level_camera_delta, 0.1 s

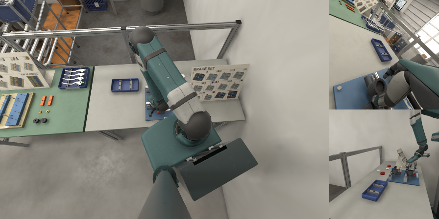R -90 881 391, -2 100 2, -55 -3 83, 36, tips 15 12 124, 15 82 125, 6 43 73. Base. Head -25 68. Camera 1002, 0 93 37, 100 0 0

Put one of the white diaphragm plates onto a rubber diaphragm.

R500485501499500499501t500500500i500500500m500500501 B500500500
